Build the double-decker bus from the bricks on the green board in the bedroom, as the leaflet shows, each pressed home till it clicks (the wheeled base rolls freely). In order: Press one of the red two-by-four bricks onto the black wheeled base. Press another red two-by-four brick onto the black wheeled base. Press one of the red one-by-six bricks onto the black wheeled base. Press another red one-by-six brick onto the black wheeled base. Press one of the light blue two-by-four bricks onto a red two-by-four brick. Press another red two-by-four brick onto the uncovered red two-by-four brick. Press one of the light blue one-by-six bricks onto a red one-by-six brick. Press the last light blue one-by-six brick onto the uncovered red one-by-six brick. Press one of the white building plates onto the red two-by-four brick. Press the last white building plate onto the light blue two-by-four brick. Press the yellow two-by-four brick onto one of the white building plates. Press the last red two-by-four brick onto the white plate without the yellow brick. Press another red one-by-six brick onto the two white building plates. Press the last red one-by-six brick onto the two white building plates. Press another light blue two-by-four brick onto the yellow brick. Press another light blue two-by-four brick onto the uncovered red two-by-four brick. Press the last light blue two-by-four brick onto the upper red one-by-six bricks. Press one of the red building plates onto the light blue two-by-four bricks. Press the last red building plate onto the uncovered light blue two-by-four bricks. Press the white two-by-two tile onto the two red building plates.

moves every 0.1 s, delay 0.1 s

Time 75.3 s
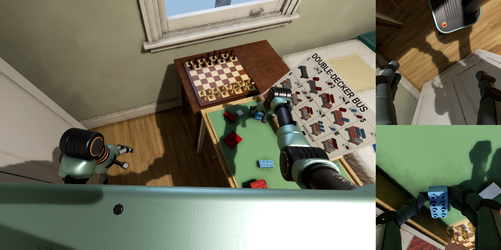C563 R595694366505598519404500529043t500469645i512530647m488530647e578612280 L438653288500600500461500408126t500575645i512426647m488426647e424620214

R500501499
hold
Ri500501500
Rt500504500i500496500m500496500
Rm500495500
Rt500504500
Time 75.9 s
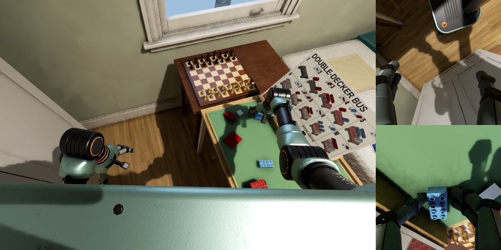C563 R594694366505598519404499529042t500470645i512529646m488529647e578612280 L438653288500600500461500408126t500575645i512426647m488426647e424620214

Rt500504500i500495500m500495500
Rt500504500m500495500
Rt500504500i500495500m500495500
Rt500504500i500495500m500495500
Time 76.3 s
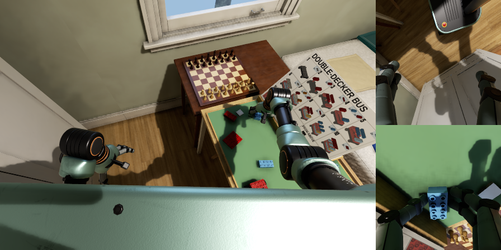C563 R594694366505598519404499529032t500476645i512528647m488523647e578612280 L438653288500600500461500408126t500575645i512426647m488426647e425620214

Rt500499500i500495500m500501500
Ri500494500m500501500
Rt500503499i500497499m500497499
Rt500510497i500492498m500491498
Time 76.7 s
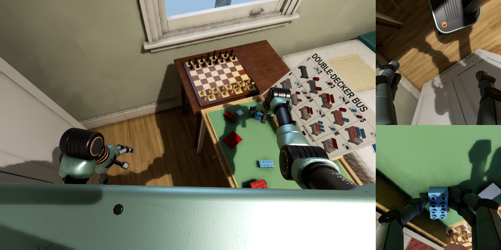C563 R594694366505598519404499529032t500475645i512527647m488523647e578612281 L438653288500600500461500408126t500575645i512426647m488426647e425620214

Rt500517495i500488496m500486496
Rt500517494i500487496m500485495
Rm500484495
hold
R501497498
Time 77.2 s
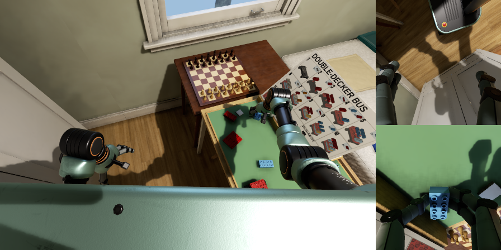C563 R594694366505598519404500529026t500479645i512524646m488522647e578612280 L438653288500600500461500408126t500575645i512426647m488426647e424620214

R500494497
R498493493t500513496i500491498m500486496
R496494487t500510497i500493499m500488497
R495497479
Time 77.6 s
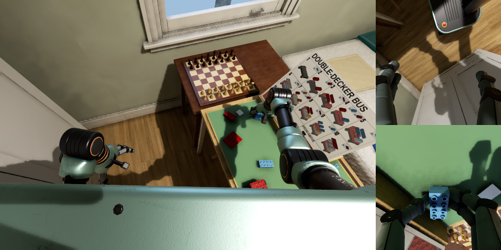C563 R594693364506598519404500529026t500479645i512524646m488521647e578613278 L438653288500600500461500408126t500575645i512426647m488426647e424620214

R494498475m500488496
R494499477t500511496
R495499483
R497502490
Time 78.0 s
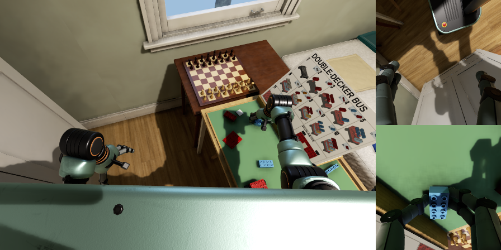C563 R592692355506598519404500529027t500478645i512523646m488521647e578619268 L438653288500600500461500408126t500575645i512426647m488426647e424620214

R499505496
R500505500
R500503500
hold
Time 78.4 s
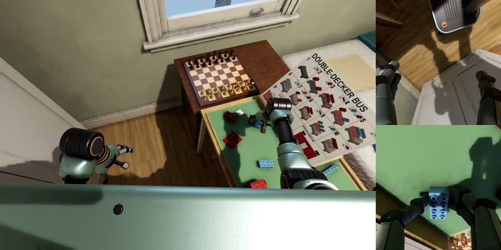C563 R592694354506598519404500529027t500478645i512523646m488521647e578619266 L438653288500600500461500408126t500575645i512426647m488426647e424620214

R500500499t500512496
hold
Rt500513495i500493498m500487496
Rt500511496i500494498m500490497
Rt500504499i500498500m500497499
Rt500499500i500501500m500501500
Rt500498500i500502500m500502500
Rt500497500i500504500m500503500
Rt500496500i500505500m500504500
Rt500487500i500515501m500513500
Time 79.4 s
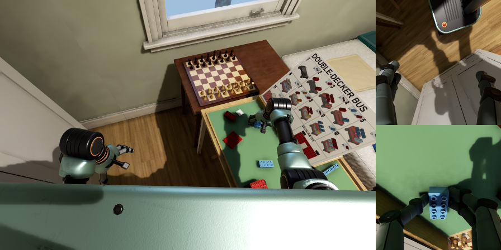C563 R592694354505598519404500529031t500476645i512524646m488523647e578619266 L438653288500600500461500408126t500575645i512426647m488426647e424620214

Rt500480500i500526500m500520500
Rt500476500i500537499m500524500
Ri500536497
Ri500528496
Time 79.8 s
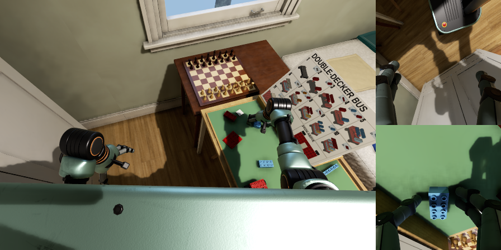C563 R592694354505598519404500529067t500458646i512543646m488541647e578619266 L438653288500600500461500408126t500575645i512426647m488426647e424620215

Ri500508498
Ri500490502
Ri500485503
R500497499i500487502
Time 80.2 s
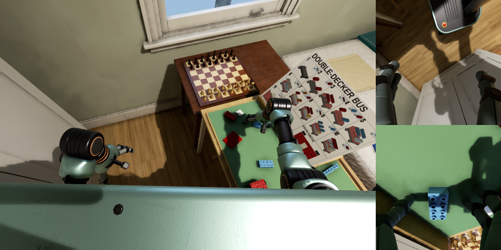C563 R592695354505598519404500529092t500449645i512564644m488550647e578619266 L438653288500600500461500408126t500575645i512426647m488426647e424620214

R500490499i500493501
R500481499500501500500
R500473499499507502500
R501471498499515503500
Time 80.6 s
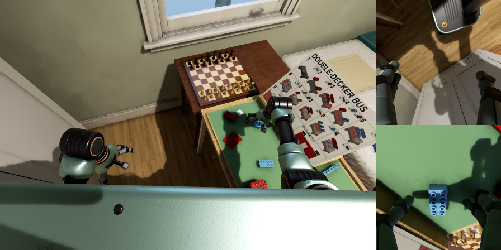C563 R592691354506598519404500529086t500448645i512552646m488551647e579620265 L438653288500600500461500408126t500575645i512426647m488426647e424620214

R502477497498524505500
R502487496498530506500
R503492497497533506500
R502495497497533506500
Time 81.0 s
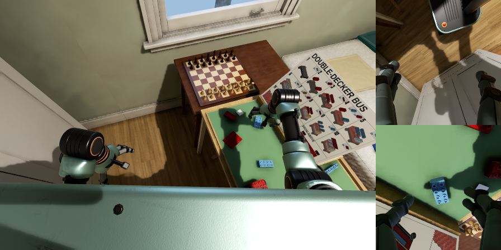C563 R592682353505599515421494561086t500448645i512551646m488551647e581619266 L438653288500600500461500408126t500575645i512426647m488426647e424620214

R502497497497533506500
R502498496497534505500
R503499496497534504500
R503499496497534504500
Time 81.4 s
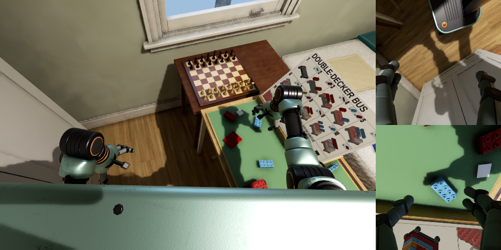C563 R593681352503600509453493588086t500448645i512551646m488551647e582618267 L438653288500600500461500408126t500575645i512426647m488426647e424620214

R502501497497533503500
R502502497496533503500
R501504497496530502500
R502505497497526501500
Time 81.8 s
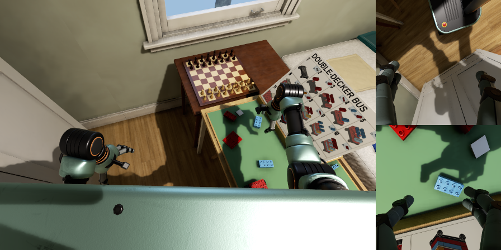C563 R594682350501600503505497600086t500448645i512551646m488551647e583616271 L438653288500600500461500408126t500575645i512426647m488426647e424620214

R501506497498518501500
R500506498499511501500
R500504499500505500500
hold
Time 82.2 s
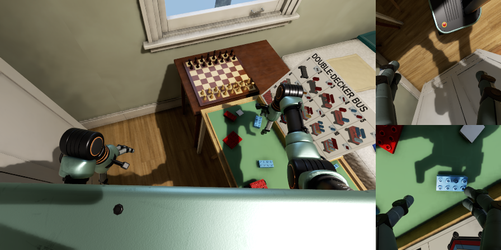C563 R595685350500600500527500596086t500448645i512551646m488551647e582616272 L438653288500600500461500408126t500575645i512426647m488426647e424620214

hold
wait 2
B501500500
B508502500
R500499499 B519505499
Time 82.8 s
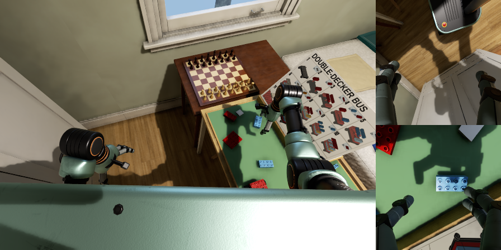C563 R595685350500600500528500596086t500448645i512551646m488551647e582616272 L438653288500600500461500408126t500575645i512426647m488426647e424620214

B526507499
B520506500
hold
hold
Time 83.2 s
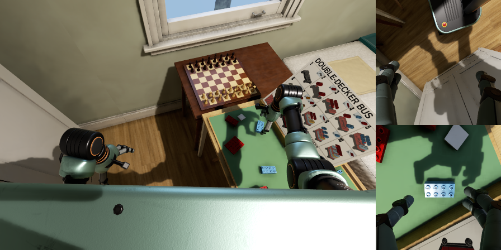C563 R595685349500600500528500596086t500448645i512551646m488551647e582615271 L438653288500600500461500408126t500575645i512426647m488426647e424620213

hold
hold
hold
hold
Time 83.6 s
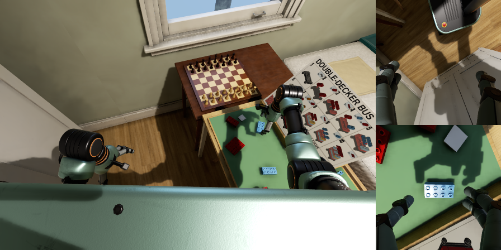C562 R595685350500600501528499596086t500448645i512551646m488551647e582616273 L437653289500600500461500408126t500575645i512426647m488426647e424620215

hold
hold
hold
hold
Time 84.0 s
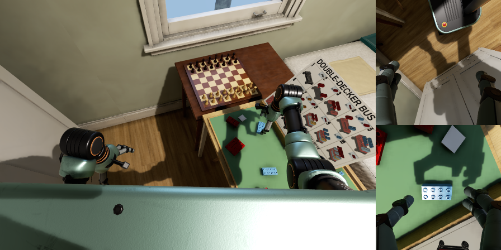C563 R595685349500600500528500596086t500448645i512551646m488551647e582616271 L438653288500600500461500408126t500575645i512426647m488426647e424620213

R501506497500503500500
R502513498500506500500
R501517498500505500500
R500516499
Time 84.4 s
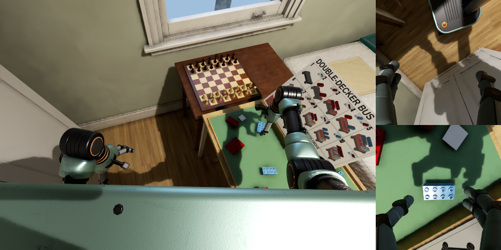C563 R595689349500600500533500594086t500448645i512551646m488551647e582616272 L438653288500600500461500408126t500575645i512426647m488426647e424620214

R500513499
R500509499
hold
hold
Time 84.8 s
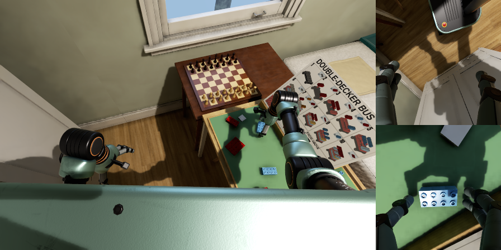C563 R595694349500600500533500594086t500448645i512551646m488551647e581615273 L438653288500600500461500408126t500575645i512426647m488426647e424620214

hold
R500499499500501500500t500503500i500494500m500496499
hold
R500499499t500503500m500496500
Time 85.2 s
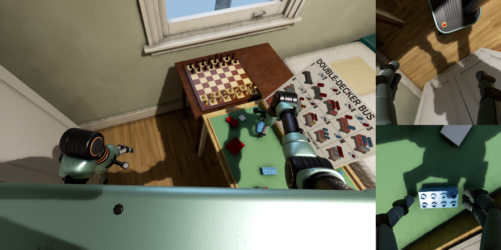C563 R595694349500600500534500594081t500450645i512548646m488548646e581615273 L438653288500600500461500408126t500575645i512426647m488426647e424620214

Rt500503500i500495500m500495500
Ri500495500m500494500
Rt500503500i500495500m500495500
Rt500503500i500495500m500495500
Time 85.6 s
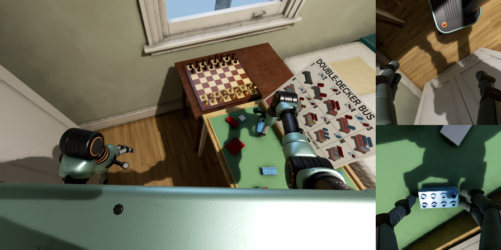C563 R595694349500600500534500594074t500452645i512543646m488543646e581615273 L438653288500600500461500408126t500575645i512426647m488426647e424620214

Rt500504500i500495500m500495500
Rt500504500i500495500m500495500
Rt500505500i500495500m500495500
Rt500505500i500495500m500495500
Rt500505500i500495500m500495500
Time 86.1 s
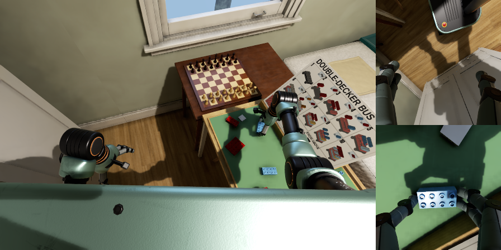C563 R595694349500600500534500594063t500457645i512537646m488537646e581615273 L438653288500600500461500408126t500575645i512426647m488426647e424620214

Rt500505500i500496500
Rt500518497i500488498m500488498
Rt500530493i500479495m500479495
Rt500533491i500475494m500476494
Rt500533490i500473493m500474493
Rm500473493
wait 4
R499494499
R499485498
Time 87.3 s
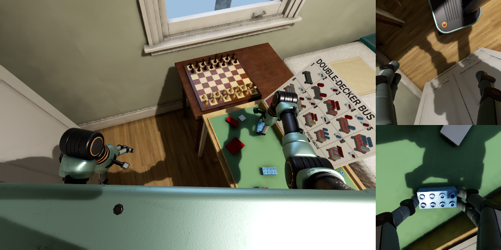C563 R595694349500600500534500594057t500461645i512535646m488535646e581615273 L438653288500600500461500408126t500575645i512426647m488426647e424620214

R498473492500502500500
R497462482500505500500
R494460470500509500500
R491466459500513500500
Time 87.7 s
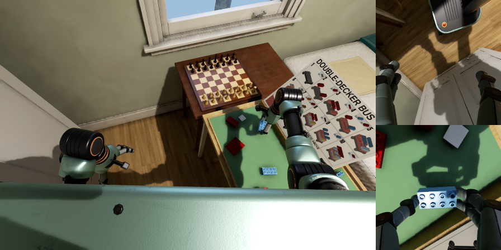C563 R594684346500600500537500593057t500461645i512535646m488535646e583617267 L438653288500600500461500408126t500575645i512426647m488426647e424620214

R488474451500516500500
R487481448499517500500
R488486447499517501500
R488490447500517501500
